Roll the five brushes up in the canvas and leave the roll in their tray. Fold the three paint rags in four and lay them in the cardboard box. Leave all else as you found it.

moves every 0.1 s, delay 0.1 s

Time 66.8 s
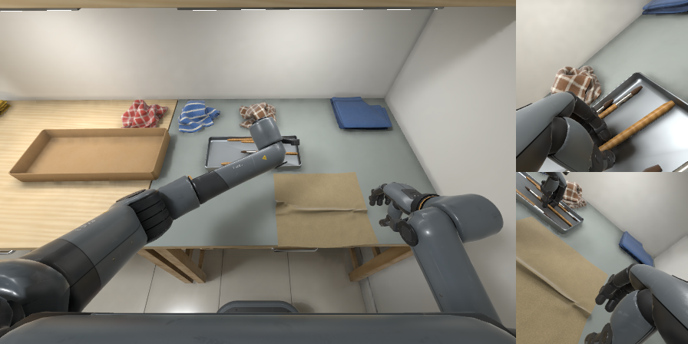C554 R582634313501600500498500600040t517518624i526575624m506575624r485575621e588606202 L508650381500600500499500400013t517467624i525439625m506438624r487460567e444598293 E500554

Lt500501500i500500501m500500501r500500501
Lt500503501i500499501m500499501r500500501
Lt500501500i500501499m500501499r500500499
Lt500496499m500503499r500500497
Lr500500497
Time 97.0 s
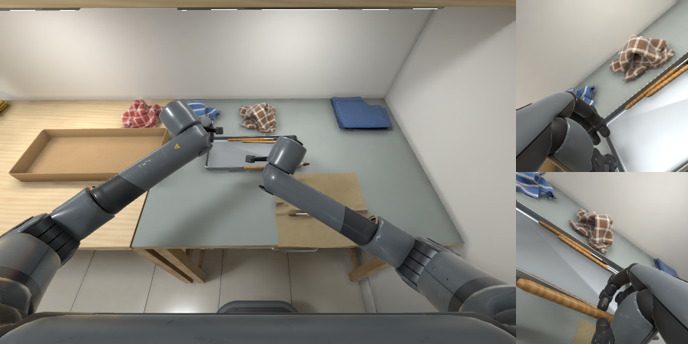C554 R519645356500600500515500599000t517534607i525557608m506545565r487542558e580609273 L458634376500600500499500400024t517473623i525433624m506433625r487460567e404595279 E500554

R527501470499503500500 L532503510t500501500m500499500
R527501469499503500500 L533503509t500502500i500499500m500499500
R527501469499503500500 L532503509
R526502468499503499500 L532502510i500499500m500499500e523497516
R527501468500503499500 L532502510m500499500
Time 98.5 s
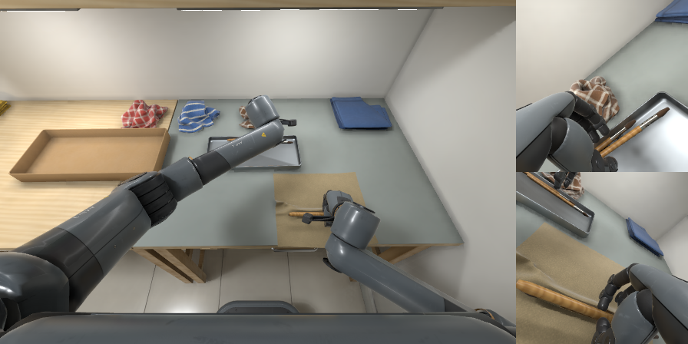C554 R552651317501600500526500597000t517534607i525556608m506545565r487542558e608599230 L505642391500600500499500400030t517476623i526430624m506430625r487460567e446591299 E500554

R499509501 L505507500
L504504500
hold
R500500500
hold
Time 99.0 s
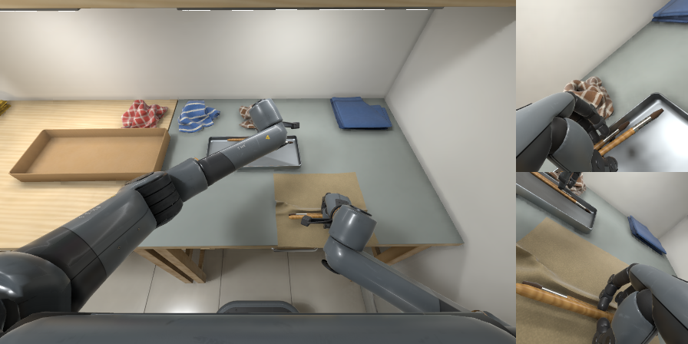C554 R552654317501600499526500597000t517534607i525556608m506545565r487542558e608600230 L508644392500600500499500400030t517476623i526430624m506430625r487460567e449591299 E500554

L499501500
R500501499 L500505499
L500509499
Rt500501500i500499500 L500509499
Rt500499500i500501500 L500507500
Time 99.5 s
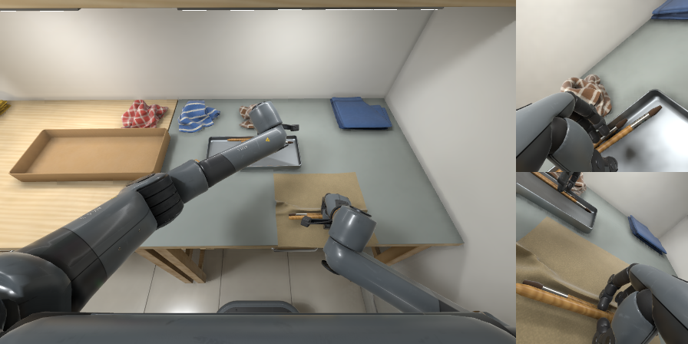C554 R552655317501600499526500597000t516534607i525556609m506545565r487542558e608600229 L507647391500600500499500400030t517476623i526430624m506430625r487460567e450591298 E500554

Rt500498500 L500506499
Rt500498500i500502500 L500505499t500499500i500501500m500501500
Rt500496500i500505500m500500501r500500501 L499505499t500496500m500501500
Rt501496500i501507500m500499505r500499504 L499506498t500493499i500502500m500502500r500500498
Rm500500506r500499505 L499507498r500500497
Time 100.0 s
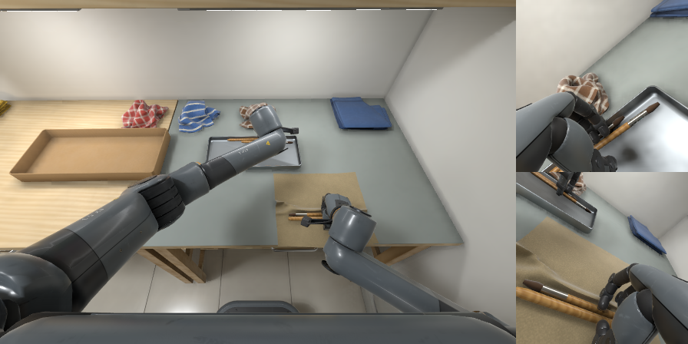C554 R552655317501600500526500597006t516530607i525561609m506545566r487542559e608600230 L508649391500600501499501400026t517474623i526431624m506432624r487460567e451592298 E500554

Rm500500506r500499505 L499507497m500502500
R500497501m500500504r500499504 L499508496
R500493501m500499503r500500503 L499507495t500498500i500502500m500503500
R499491501r500500502 L499507495t501497499i500503499m500502501r500500499
R499491502m500500501 L499506496t500498500i500502500
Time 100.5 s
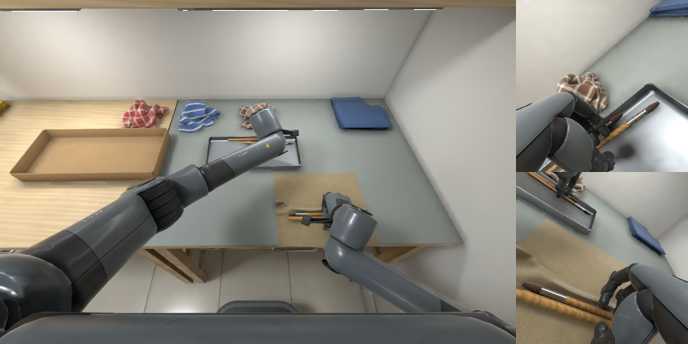C554 R552653317501600500526500597009t517528607i526565609m506544574r487540566e608600230 L508649390500600501499501400017t517469623i525433624m506437622r487460564e450593298 E500554

R500491502 L499506496t500497500i500503500m500499502
R500491502 L499506495t500499500i500502500
R500492505e503498506 L499505493
R499493508500499500500 L499506491t500499499i500504499m500499501
R498493510 L499506490t500501500i500504499m500498500
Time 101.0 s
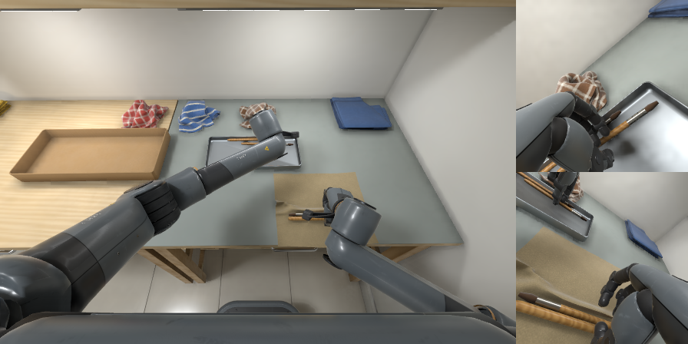C554 R552648319501600500526500597009t517528607i526565609m506544575r487540566e609599232 L508649388500600502499502400015t517466622i526431625m506438623r487460563e448594297 E500554

R497493510500499500500 L499506489t500499500i500505499m500499500
R498493509500499500500 L499506489e493503498
R498494509500498500500 L499506490t500497499i500506499m500500501
R498493510 L499506490t500497499m500501500r500499499
R498494509500499500500 L499506490t500496499i499507499
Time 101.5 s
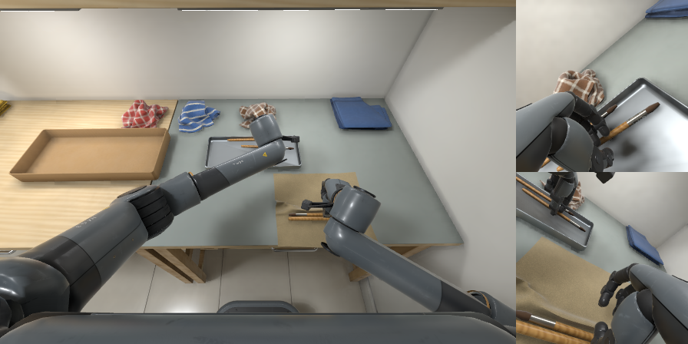C554 R551644324501600500523500597009t517528607i526565609m506544575r487540566e608600236 L508649383501600502499502400013t517464621i525432624m506438623r487460563e445596295 E500554

L499505492
Lt501497499m500501500
R500500500 Lt501497499i500506498
Lt501497499i500506498r500500499
Lt500503501i500503499m500498501
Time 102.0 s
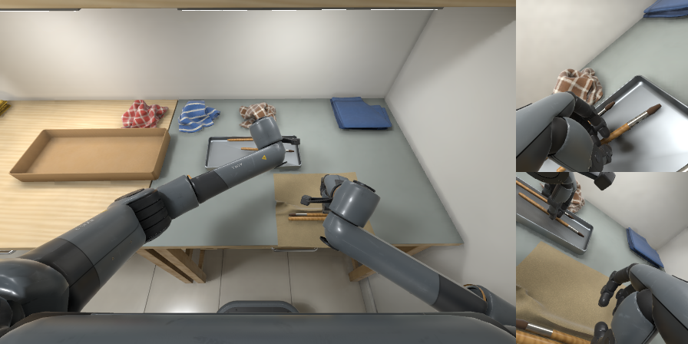C554 R550643325501600500522500597009t517528607i526565609m506544575r487540566e608600238 L508649381501600501499501400005t518459620i525435624m506441622r487459562e443597294 E500554

Lt500503501i500503500
Lt500502501m500498501
Lt500499499i500504499
L499505499t500501500i500503499m500498501r500499498
L499504499t499509503i500502501m500495503r500501505
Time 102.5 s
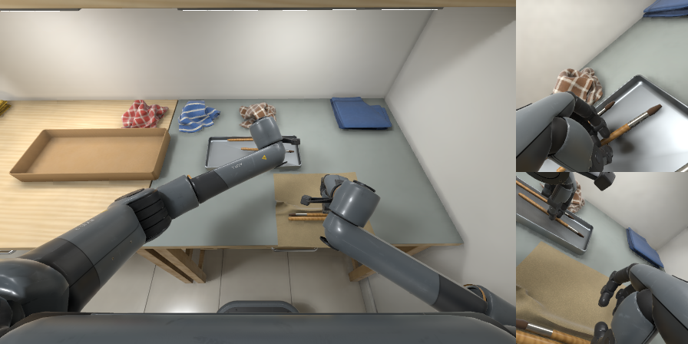C554 R550643325501600500522500597009t517528607i526565609m506544575r487540566e608600238 L508649381501600501499501400007t518461620i525435624m506441622r487459561e443597294 E500554

L499502499t499511503i500500501m500492503r500501505
L499501499t499508502m500492504r500501505
L499499499i500501500m500492503r500500502
L496487499i500502500m500493503
R499500502 L489475499m500494502
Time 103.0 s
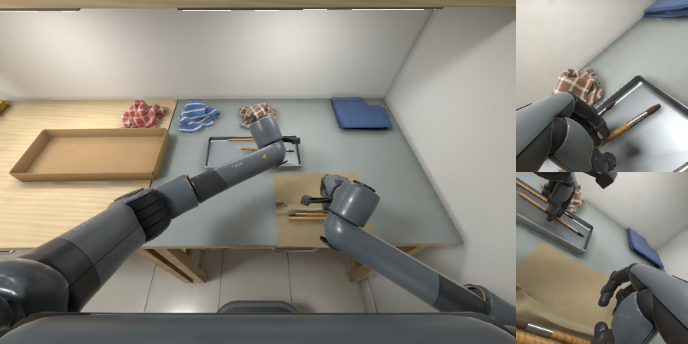C554 R550643325501600500522500597009t517528607i526565609m506544575r487540566e608600238 L508648381500600500499500400021t517471623i525434625m506434625r487460566e443597294 E500554

R496498510 L472476497m500500499
R493496518 L455487493m500503498
R492495523 L446492491m500504498e455504485
R492495524 L446492491e455501483
R492496524 L447492490m500501500e458499482
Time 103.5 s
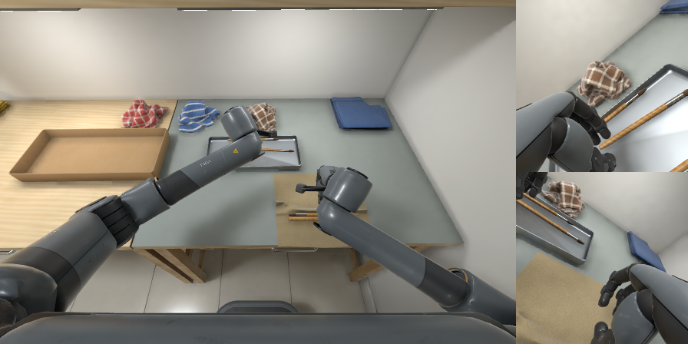C554 R548642333501600499522500597009t517528607i526565609m506544575r487540566e605603245 L488639378500600501499501400020t517471623i525435625m506434624r487460566e428599290 E500554

R490497524 L449492490
R482499531 L456495492
R474501539e475505540 L463498494
R470501542e472502542 L467500495
R470501542e470500540 L468499495
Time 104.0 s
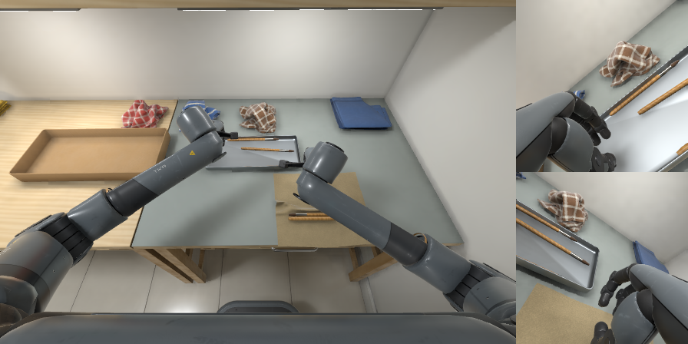C554 R538641350501600499522501597009t517528607i526565609m506544575r487540566e596606261 L464636373501600501499501400020t517471623i525435625m506435624r487460566e409598280 E500554

R469502541e468498538 L468498493
R468503540 L469498493
R467504537501499500500 L480499496
R467506534501498500500
R469508533501498500500i500499500
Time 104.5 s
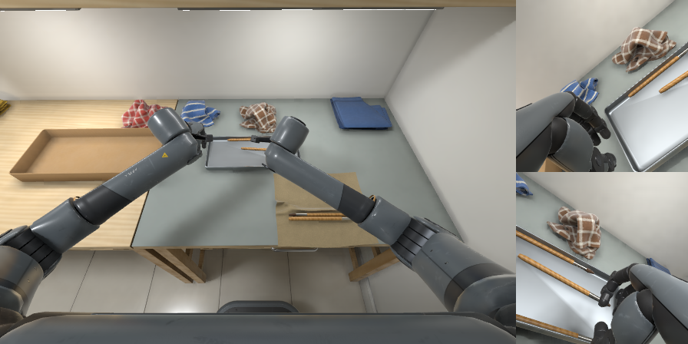C554 R521643371502600499521501598009t517528607i526565609m506544575r487540566e578604281 L451635371500600500499500400020t517471623i525435625m506435624r487460566e399595273 E500554

R472508531501498501500
R483505519
R493502506
hold
hold
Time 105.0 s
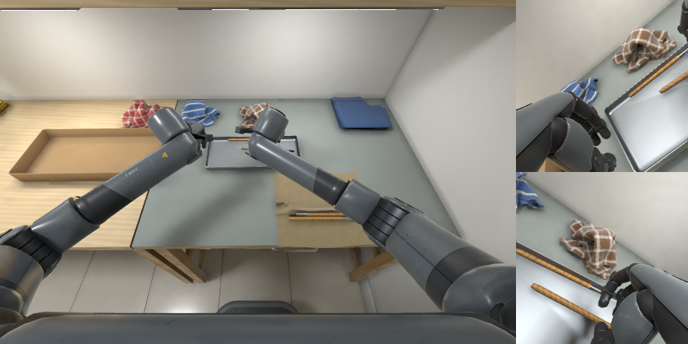C554 R511645382501600499519500598009t517528607i526564609m506544575r487540566e566600290 L451635371500600500499500400020t517471623i525435625m506435624r487460566e399595273 E500554

hold
hold
R500505508500503500500
R500509513500507500500
R500507510
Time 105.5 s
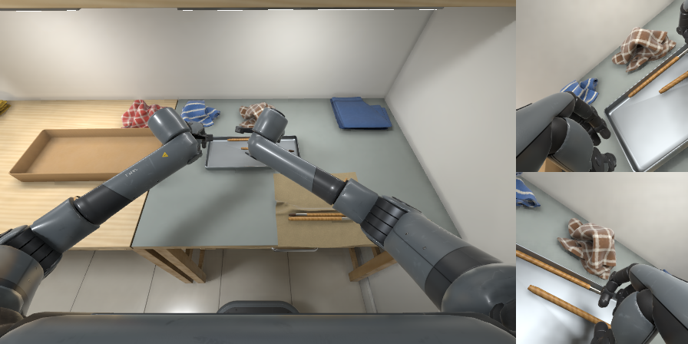C554 R511647384501600500523500597009t517528607i525564609m506544575r487540566e564600291 L451635371500600500499500400020t517471623i525435625m506435624r487460566e399595273 E500554

hold
hold
hold
hold
hold
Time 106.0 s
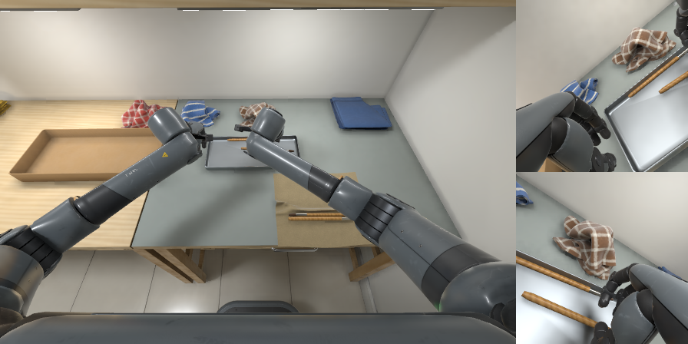C554 R511648385501600500525500597009t517528607i525564609m506544575r487540566e561599292 L451635371500600500499500400020t517471623i525435625m506435624r487460566e399595273 E500554

R499504501
R499507501
R499509500t500501500
R500509500
R500512500
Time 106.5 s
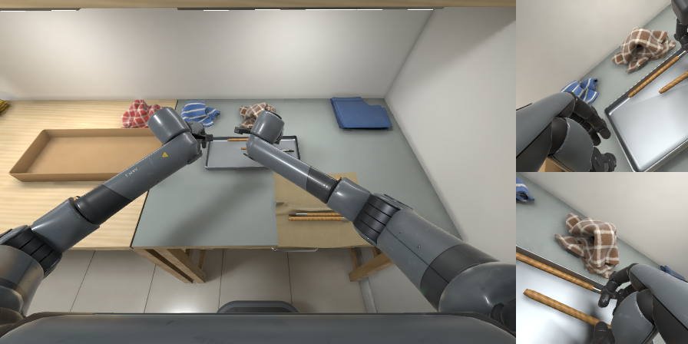C554 R511651385501600500525500597009t517528607i525564609m506544575r487540566e561599292 L451635371500600500499500400020t517471623i525435625m506435624r487460566e399595273 E500554

R500514500
R500511500
R501507500
R501504500
R501504500
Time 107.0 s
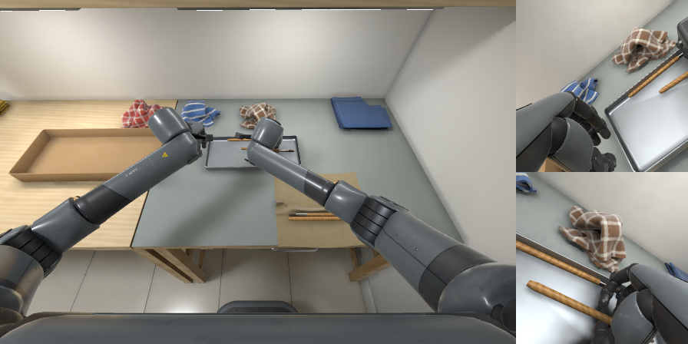C554 R511656386501600500525500597008t517529607i525564609m506544575r487540566e559600291 L451635371500600500499500400020t517471623i525435625m506435624r487460566e399595273 E500554

hold
hold
Rt500502500i500498500
Rt500504500i500496500
Ri500496500
Ri500496500
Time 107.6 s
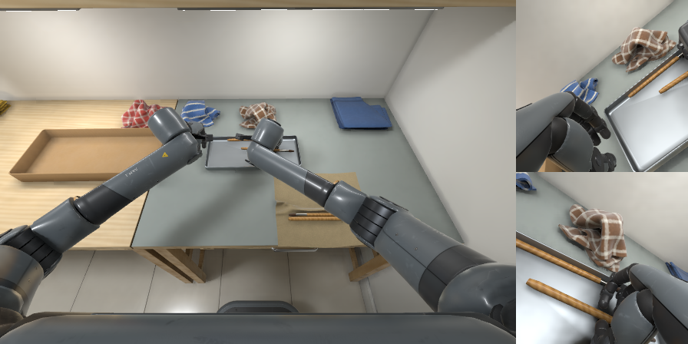C554 R511657386501600500525500597004t517531607i525561608m506544575r487540566e559600291 L451635371500600500499500400020t517471623i525435625m506435624r487460566e399595273 E500554

Rt500502500i500496500
Ri500496500
Rt500503500i500496500
R500501500t500503500i500500501
Rt500500499i500499499
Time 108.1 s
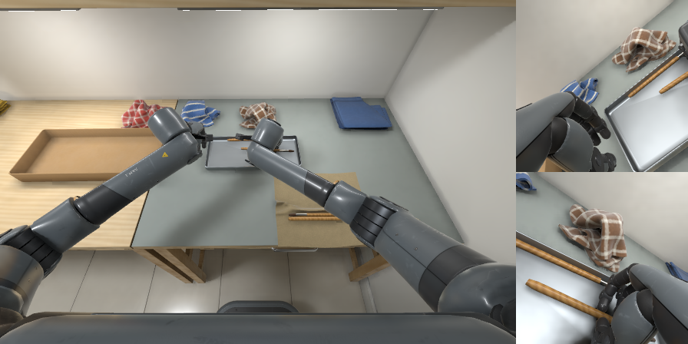C554 R511657386501600500525500597000t517534607i525556609m506544575r487540566e559600291 L451635371500600500499500400020t517471623i525435625m506435624r487460566e399595273 E500554

Rt501502499i500497498m500500497r500500497
R500501500 L500500500
Rt501503499m500500497r500500497
R500497500t500503499m500500497r500500497
R500493500i500497499m500500497r500500497
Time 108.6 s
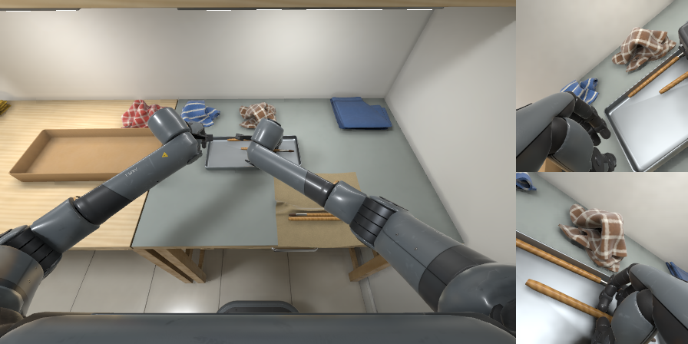C554 R511657386501600500525500597000t518534607i525555608m506544571r487540563e559600291 L451635371500600500499500400020t517471623i525435625m506435624r487460566e399595273 E500554

R500491500m500500497r500500497e504496503
R500491500
R500490500t501503499i500497499m500500497r500501498
R500490500
R500490500
